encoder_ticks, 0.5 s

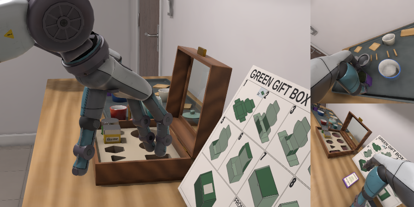R joints 95 88 -49 99 105 -69 -22, 647 -565 165, 0 0 -100, 85 53 0, 119, tips 21 -14 152, 30 130 154, 6 130 155. L joints 134 77 -104 115 56 -73 72, 709 470 52, 0 0 -100, -88 -48 0, 23, tips 21 -27 154, 22 -86 155, 9 -54 84. Torso joints 357. Base. Camera 582 -1235 423, 17 95 -26, 98 -17 1
3128,3053,1494,3178,3241,1259,1798,119,21,-14,152,30,130,154,6,130,155,3572,2927,868,3353,2688,1216,2867,23,21,-27,154,22,-86,155,9,-54,84,357,0,0,2048

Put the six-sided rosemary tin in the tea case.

3127,3054,1494,3178,3241,1260,1798,119,21,-13,152,30,130,154,6,130,155,3588,2927,892,3353,2713,1188,2847,8,22,-41,151,24,-72,152,9,-55,80,357,0,0,2048
